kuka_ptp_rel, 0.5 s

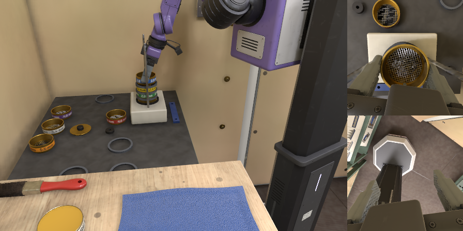R joints 154 31 56 136 -23 -74 77, 290 -80 1126, 0 0 -100, 34 -94 0, 94. L joints 144 -12 -9 130 -24 -5 85, 410 334 951, 18 29 -94, 85 -53 0, 77. Torso joints 826. Base. Camera -528 729 1339, 76 -42 -49, -48 -88 -1

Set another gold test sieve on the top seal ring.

L: PTP_REL {A1 -1.71, A2 -0.67, A3 -0.24, A4 -0.39, A5 0.12, A6 1.43, A7 -0.04}
L: GRIP(66.0)
